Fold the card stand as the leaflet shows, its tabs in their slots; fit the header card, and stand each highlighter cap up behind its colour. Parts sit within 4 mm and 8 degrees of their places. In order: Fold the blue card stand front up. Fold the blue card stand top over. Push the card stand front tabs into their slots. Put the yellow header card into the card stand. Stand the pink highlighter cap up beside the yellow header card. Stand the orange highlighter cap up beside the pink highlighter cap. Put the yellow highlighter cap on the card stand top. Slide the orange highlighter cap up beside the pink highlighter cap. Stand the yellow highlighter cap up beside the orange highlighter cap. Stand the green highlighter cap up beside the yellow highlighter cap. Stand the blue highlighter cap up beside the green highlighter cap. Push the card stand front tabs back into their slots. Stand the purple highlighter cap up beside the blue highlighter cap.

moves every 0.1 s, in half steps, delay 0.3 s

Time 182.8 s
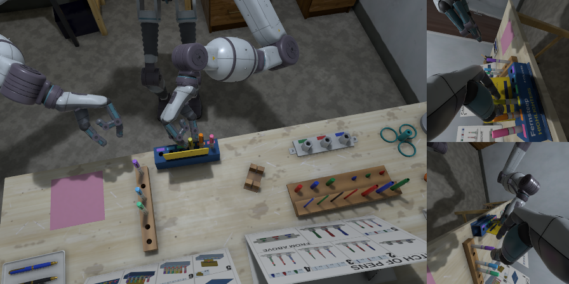C565 R423702346537571440585500552016t521532653i523584655m509554593e298670436 L479718351541570442578505562006t522461652i524424655m509445581e564730450

L486466521m500500503
L485454531
L505448541500504500500
L534442555501508498500m500500503
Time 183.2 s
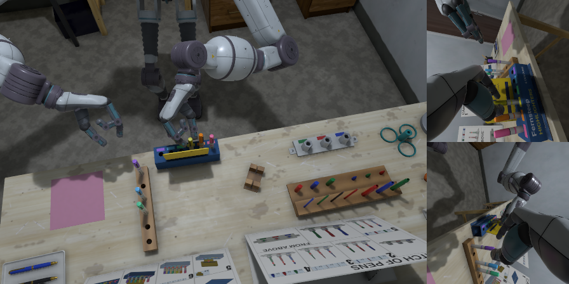C565 R423702346537571440585500552016t521532653i523584655m509554593e298670436 L478716352541570442578505562007t522462653i523422655m509446587e563730449

L569444565499512498500
L590446569499514498500m500500503
R506498493 L606454559499516498500
R510500480 L615460541499516496500
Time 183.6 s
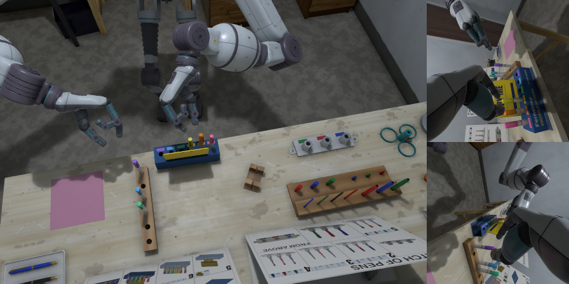C565 R422702346537571440585499552016t521532653i523584655m509554593e298670436 L481705361539570440581505559007t522462654i523422655m509446591e566727447

R516500467500502500500 L615466527499514496500
R518502459 L604472515501512498500
R521500456 L591478509501512498500
R519502454500502500500 L586480506501510498500
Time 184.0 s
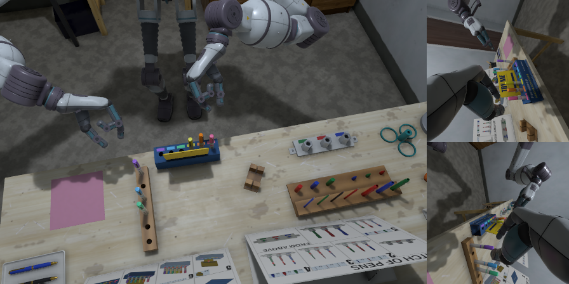C565 R424702344537571440585500552016t521532653i523584655m509554593e299670434 L501696372534568435587504550008t522462654i523422655m509446593e589713465

R519500455e528498468 L579482506499510498500e558396596
R517500461 L569484505498508499500e537426581
R516500467498502501500 L561486505498508499500e513480564
R518502468 L559486506500508500500e494530550
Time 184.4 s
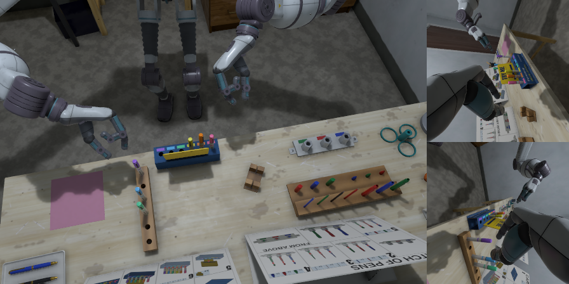C565 R428702335537571440586499551016t521532653i523584655m509554593e305672428 L519691374530567432590503543008t522462654i523422655m509446593e608692486

R516502465500502500500 L561486505501508498500e482564541
R521500454500502500500 L581482507499510498500e475568543
R530500438500504500500 L612474509499512496500e478562554
R538502426 L627472513499514496500
